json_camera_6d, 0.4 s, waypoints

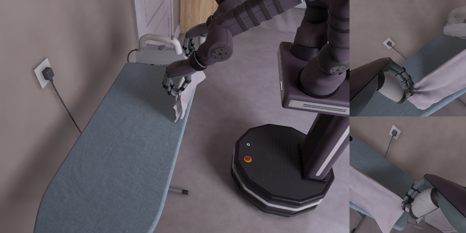R 78 -253 1106, -9 68 72, -96 -26 12, 0, tips 18 42 138, 18 53 142, 5 44 139, -12 42 136, -27 45 121. L 10 -95 949, -9 68 72, 96 26 -12, 0, tips 15 -38 138, 21 -51 141, 5 -48 140, -13 -45 136, -28 -47 121. Camera 1622, -1 -71 -71
{"right": {"position": [0.078, -0.253, 1.106], "rotation": [-0.274, 0.681, -0.679, -0.957, -0.262, 0.124], "gripper": 0.000, "thumb": [0.018, 0.042, 0.138], "index": [0.018, 0.053, 0.142], "middle": [0.005, 0.044, 0.139], "ring": [-0.012, 0.042, 0.136], "little": [-0.027, 0.045, 0.121]}, "left": {"position": [0.010, -0.095, 0.949], "rotation": [0.266, -0.683, 0.680, 0.959, 0.257, -0.118], "gripper": 0.000, "thumb": [0.015, -0.038, 0.138], "index": [0.021, -0.051, 0.141], "middle": [0.005, -0.048, 0.140], "ring": [-0.013, -0.045, 0.136], "little": [-0.028, -0.047, 0.121]}}

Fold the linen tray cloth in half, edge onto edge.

{"right": {"position": [0.047, -0.251, 1.121], "rotation": [-0.272, 0.683, -0.678, -0.962, -0.212, 0.173], "gripper": 0.000, "thumb": [0.019, 0.069, 0.124], "index": [0.018, 0.030, 0.131], "middle": [0.004, 0.038, 0.135], "ring": [-0.012, 0.043, 0.136], "little": [-0.027, 0.046, 0.121]}, "left": {"position": [-0.020, -0.093, 0.963], "rotation": [0.266, -0.681, 0.683, 0.963, 0.211, -0.166], "gripper": 0.000, "thumb": [0.017, -0.052, 0.133], "index": [0.020, -0.040, 0.136], "middle": [0.005, -0.045, 0.138], "ring": [-0.013, -0.045, 0.136], "little": [-0.028, -0.047, 0.121]}}
